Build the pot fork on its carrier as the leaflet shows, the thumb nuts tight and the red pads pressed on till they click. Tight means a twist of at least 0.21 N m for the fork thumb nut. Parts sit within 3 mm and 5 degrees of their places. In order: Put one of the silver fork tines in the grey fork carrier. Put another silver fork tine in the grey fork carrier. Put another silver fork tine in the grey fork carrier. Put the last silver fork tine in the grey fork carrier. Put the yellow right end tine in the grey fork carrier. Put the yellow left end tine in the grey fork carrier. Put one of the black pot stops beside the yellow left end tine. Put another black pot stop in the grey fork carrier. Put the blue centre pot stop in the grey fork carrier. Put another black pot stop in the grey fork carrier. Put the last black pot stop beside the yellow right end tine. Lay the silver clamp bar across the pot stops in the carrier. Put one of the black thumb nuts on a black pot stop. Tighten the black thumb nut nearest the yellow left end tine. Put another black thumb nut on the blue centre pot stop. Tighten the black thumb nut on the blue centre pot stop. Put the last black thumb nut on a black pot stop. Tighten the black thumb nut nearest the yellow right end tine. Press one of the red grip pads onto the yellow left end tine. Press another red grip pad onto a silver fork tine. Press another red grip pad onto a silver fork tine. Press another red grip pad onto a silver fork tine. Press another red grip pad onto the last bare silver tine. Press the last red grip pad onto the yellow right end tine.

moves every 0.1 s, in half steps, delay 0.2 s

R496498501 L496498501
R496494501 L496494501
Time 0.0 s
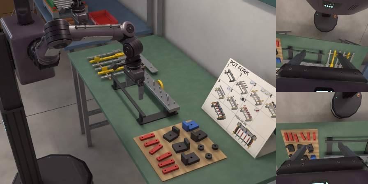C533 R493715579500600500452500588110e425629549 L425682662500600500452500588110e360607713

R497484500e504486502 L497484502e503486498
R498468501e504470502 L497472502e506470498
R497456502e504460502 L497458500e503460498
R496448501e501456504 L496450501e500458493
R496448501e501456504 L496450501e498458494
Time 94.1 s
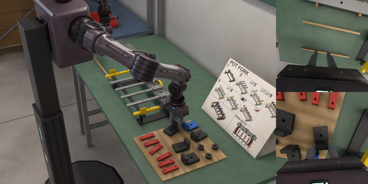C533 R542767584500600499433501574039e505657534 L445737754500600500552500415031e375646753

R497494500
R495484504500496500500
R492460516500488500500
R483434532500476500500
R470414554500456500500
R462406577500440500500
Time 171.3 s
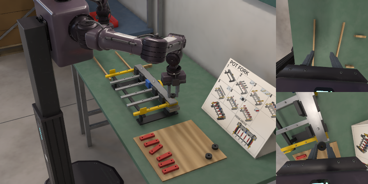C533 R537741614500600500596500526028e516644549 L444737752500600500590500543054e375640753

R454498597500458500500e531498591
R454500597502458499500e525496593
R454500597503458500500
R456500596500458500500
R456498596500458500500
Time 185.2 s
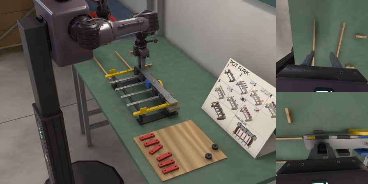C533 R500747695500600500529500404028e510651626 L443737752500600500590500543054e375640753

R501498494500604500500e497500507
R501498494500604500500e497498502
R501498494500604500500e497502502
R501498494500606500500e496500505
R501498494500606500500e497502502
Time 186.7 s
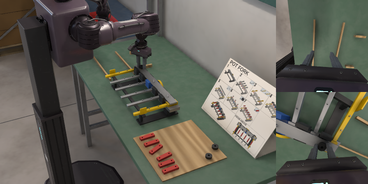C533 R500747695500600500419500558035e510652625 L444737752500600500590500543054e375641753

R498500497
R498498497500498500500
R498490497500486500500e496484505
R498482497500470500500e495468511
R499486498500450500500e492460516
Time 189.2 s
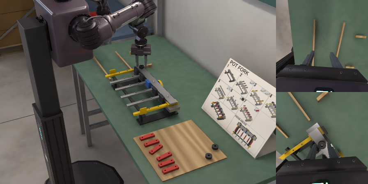C533 R500745694500600500599500512035e505633631 L444737752500600500590500543054e375640753

R498498497500390500500e500510503
R499500496500392500500e496502505
R501500494500396500500e495498506
R500498497500410500500
R499498498500432500500
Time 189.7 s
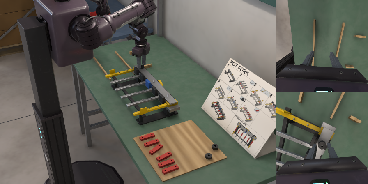C533 R500745694500600500533500594035e505633631 L444737752500600500590500543054e375640753

R498498497500462500500
hold
hold
hold
R499506496
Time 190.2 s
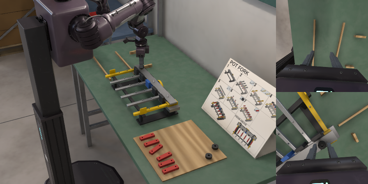C533 R500745694500600500509500600035e503631632 L444737752500600500590500543054e375640753

R498512497
R499512498
R500508497
hold
hold
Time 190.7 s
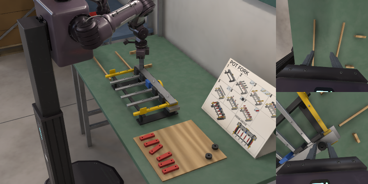C533 R500747694500600500509500600035e503633633 L444737752500600500590500543054e375640753

R498498497500500500464
hold
hold
hold
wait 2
R499500496500504500500
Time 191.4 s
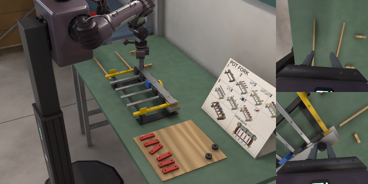C533 R500747695500600500509500600029e503633633 L444737752500600500590500543054e375640753

R499500496500524500500
R499500496500548500500
R499500496500574500500
R499500496500594500500
R499500496500602500500
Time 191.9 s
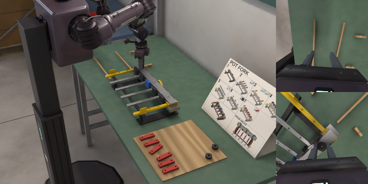C533 R500747695500600500551500586029e505636631 L444737752500600500590500543054e375640753

R499498496502604499500
R499498496502604499500
R499498496500606500500
R499498496500606500500
R499498496502604499500
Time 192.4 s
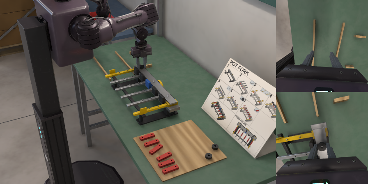C533 R500747694500600500599500513029e509645628 L444737752500600500590500543054e375640753

R499498496502604499500
R499498496500604500500e498514504
R499498496500604500500e496506505
R499498496500604500500e496502505
R499498496500606500500e495498504
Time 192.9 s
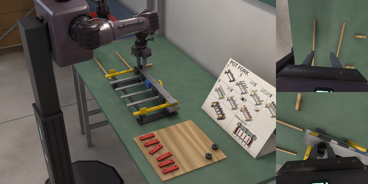C533 R500747695500600500557500418029e510651626 L443737752500600500590500543054e375641753

R499498496500606500500e496506505
R499498496500604500500e496504505
R499498496500604500500e496502505
R501498494500604500500e497496502
R501498494500604500500e496494505
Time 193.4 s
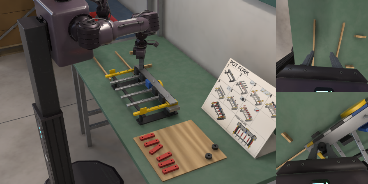C533 R500747695500600500470500405029e510651626 L444737752500600500590500543054e375640753

R501498494500604500500e497498502
R501498494500604500500e497502502
R501498494500606500500e497502502
R499498496500606500500e496504505
R499498496500604500500e496502505
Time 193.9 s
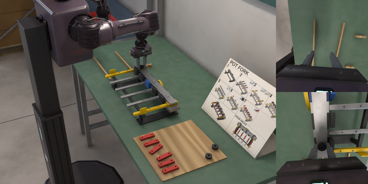C533 R500748695500600500403500474029e510651626 L444737752500600500590500543054e375640753

R499498496500600500500e496504505
R499498496500584500500e496498508
R499498496500562500510
R499498496500532500507
R499498496500510500500
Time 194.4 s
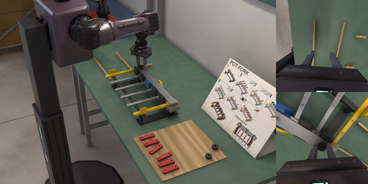C533 R500748695500600500416500554029e510651626 L443737752500600500590500543054e375641753

hold
R499496496500498500500
R498488497500486500500
R499482498500470500500
R499486498500450500500e493474507
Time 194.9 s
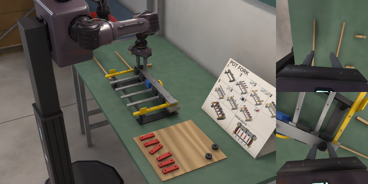C533 R500747694500600500416500554036e510651626 L444737752500600500590500543054e375641753

R498494497500430500500e492472513
R498496497500410500500
R498498497500398500500
R500500497502394499500e488470514
R500498497502392499500
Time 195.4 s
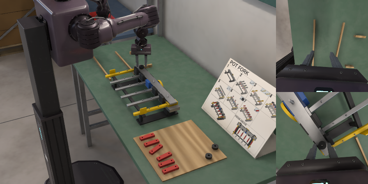C533 R500745694500600500401500485036e509643628 L444737752500600500590500543054e375640753

R499498496500392500500
R498498497500392500500
R499498498500392500500
R499498498500392500500e488486511
R499498496500392500500e493496507
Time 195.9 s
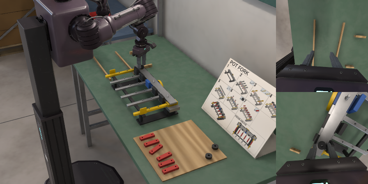C533 R500745694500600500463500407036e506635630 L444737752500600500590500543054e375640753

R499498496500392500500e496502505
R500498497502392499500e498506504
R500498497502392499500e500510503
R499498496500392500500e498506504
R499498496500392500500e496502505
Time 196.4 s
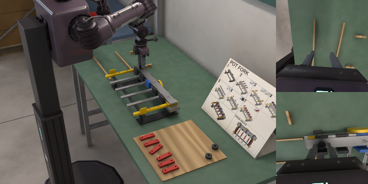C533 R500745694500600500561500421036e505634631 L444737752500600500590500543054e375641753

R498498497500392500500e495500506
R499498498500392500500e496502505
R499498498500392500500e498506504
R500500497500392500500e498506504
R499500496500392500500e496504505
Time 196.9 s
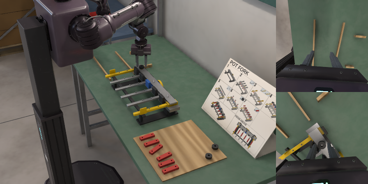C533 R500745694500600500599500512036e505634631 L444737752500600500590500543054e375640753

R499498496500392500500e496502505
R498498497500390500500e496502505
R499498498500394500500
R499498498500410500500e490488507
R499498496500432500500
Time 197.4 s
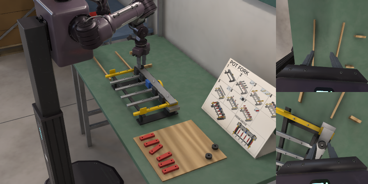C533 R500745694500600500540500592036e504632632 L444737752500600500590500543054e375640753

R499498496500464500500
R500498497500488500500
hold
hold
R498506497
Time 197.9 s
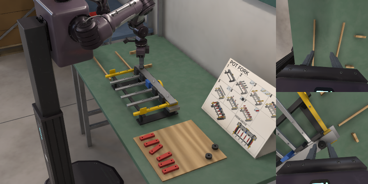C533 R500745694500600500509500600036e503631632 L444737752500600500590500543054e375640753

R498512497
R499512496
R500508497
hold
hold
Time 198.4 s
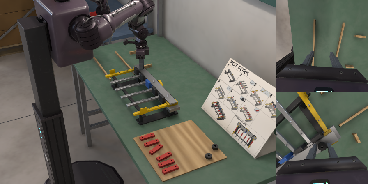C533 R500748694500600500509500600036e503633633 L444737752500600500590500543054e375640753

R498498497500500500464
hold
hold
hold
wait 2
R499498496500504500500
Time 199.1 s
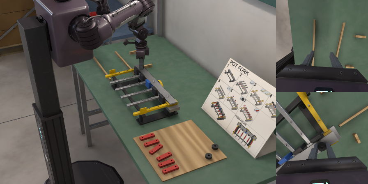C533 R500748695500600500509500600027e503633633 L444737752500600500590500543054e375641753

R499498496500524500500e511518492
R499498496500548500500
R499498496500574500500
R499498496502594499500
R499498496502604499500
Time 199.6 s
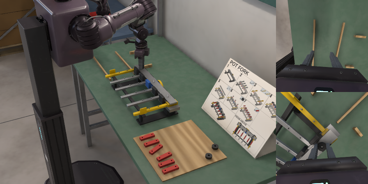C533 R500748695500600500543500590027e506637631 L444737752500600500590500543054e375640753

R499498496503604500500
R499498496503604500500
R499498496502604499500
R499498496500604500500
R499498496500604500500
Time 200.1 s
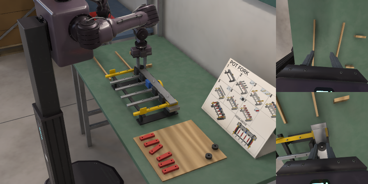C533 R500748695500600500599500513027e509646627 L444737752500600500590500543054e375640753

R499498496500604500500e499522496
R499498496500606500500e497508500
R499498496500606500500e497504502
R499498496500604500500e496500505
R499498496500604500500e496502505
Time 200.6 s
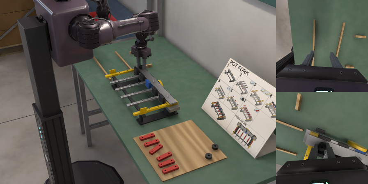C533 R500748695500600500556500417027e510651626 L443737752500600500590500543054e375640753

R499498496500604500500e496502505
R499498496500604500500e496502505
R499498496500604500500e496500508
R499498496500604500500e496500505
R499498496500604500500e497502502
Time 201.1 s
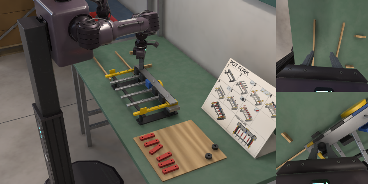C533 R500748695500600500470500405027e510651626 L444737752500600500590500543054e375640753

R499498496500606500500e496502505
R499498496500606500500e496502505
R499498496500604500500e496504505
R499498496500604500500e495494504
R499498496500604500500e496498508
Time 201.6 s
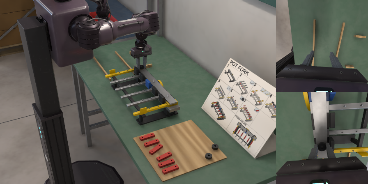C533 R500748695500600500404500474027e510651626 L444737752500600500590500543054e375641753

R499498496500602500500e496502505
R499496496500584500500
R499496496500560500510
R499496496500532500509
hold
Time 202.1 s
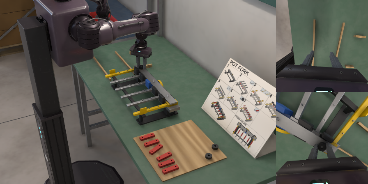C533 R500748695500600500416500554027e510652626 L444737752500600500590500543054e375640753

R499496496500502500500
hold
hold
R500498497500496500500
R499490498500486500500e495478506
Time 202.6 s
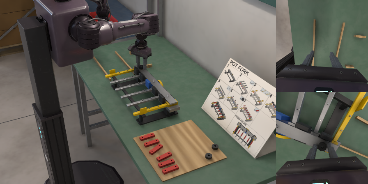C533 R500748694500600500419500558036e510653626 L444737752500600500590500543054e375640753

R498482497500472500500e495462511
R498486497502450499500e497464510
R498494497500428500500
R498496497500410500500
R500500497500398500500
